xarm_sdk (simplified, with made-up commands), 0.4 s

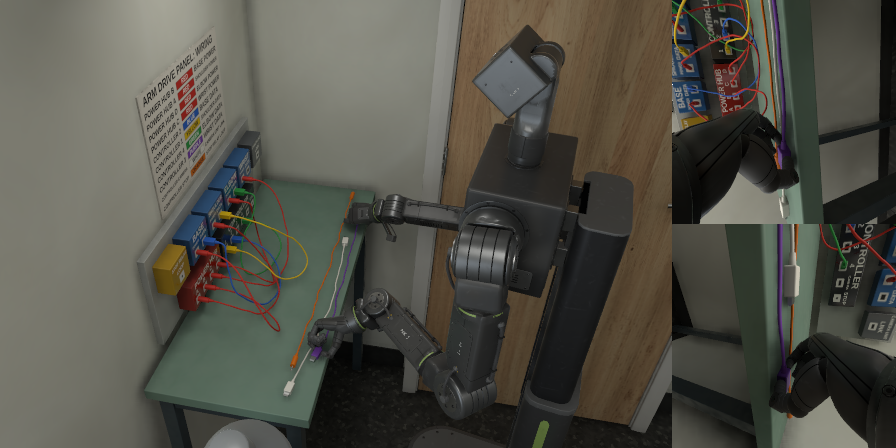R 511 -392 852, 28 -68 -68, 93 38 0, 7, tips 14 26 90, 15 54 92, 5 37 62, -8 33 56, -18 33 50. L 417 141 852, 23 69 -68, -95 31 -1, 7, tips 14 -26 90, 14 -55 92, 5 -36 62, -8 -34 56, -18 -33 50. Base. Camera 4 1033 1975, 30 -74 -60, -93 -38 0
right.set_servo_cartesian([511.1, -392.3, 852.2, 179.7, 47.0, 111.8])
right.set_gripper_position(73)
right.move_thumb(14.1, 25.9, 90.3)
right.move_index(14.6, 54.0, 91.8)
right.move_middle(5.4, 36.9, 62.1)
right.move_ring(-8.5, 33.5, 55.9)
right.move_little(-17.7, 32.7, 50.2)
left.set_servo_cartesian([417.4, 141.0, 852.4, -179.5, 47.0, -107.6])
left.set_gripper_position(78)
left.move_thumb(14.1, -25.6, 90.4)
left.move_index(14.4, -55.0, 92.3)
left.move_middle(5.5, -36.2, 62.3)
left.move_ring(-8.4, -33.7, 55.7)
left.move_little(-17.8, -32.7, 49.9)
base.move(0.0, 0.0, 0.0)

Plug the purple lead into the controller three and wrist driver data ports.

right.set_servo_cartesian([510.2, -391.7, 853.3, 180.0, 46.9, 112.0])
right.set_gripper_position(0)
right.move_thumb(15.9, 39.2, 82.9)
right.move_index(17.3, 39.7, 83.5)
right.move_middle(5.4, 36.9, 59.6)
right.move_ring(-8.5, 33.4, 53.3)
right.move_little(-17.7, 32.7, 48.2)
left.set_servo_cartesian([416.9, 140.4, 856.1, -180.4, 47.0, -108.2])
left.set_gripper_position(0)
left.move_thumb(16.1, -40.0, 83.1)
left.move_index(17.7, -38.2, 83.3)
left.move_middle(5.5, -36.2, 59.8)
left.move_ring(-8.4, -33.7, 53.7)
left.move_little(-17.8, -32.7, 47.9)
base.move(-0.2, -0.1, 0.0)
